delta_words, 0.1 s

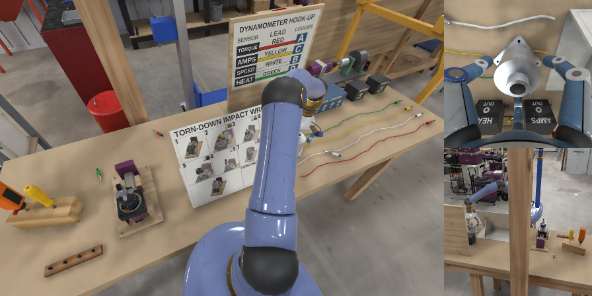R 319 670 611, 0 100 0, -99 0 11, 94, tips 0 -55 147, 48 28 147, -48 28 147. Base. Camera 732, 0 77 64, 100 0 0

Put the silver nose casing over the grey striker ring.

R down 7 near 1 tipaway 0 close 2t500503500i499499500m502499500 B500500500
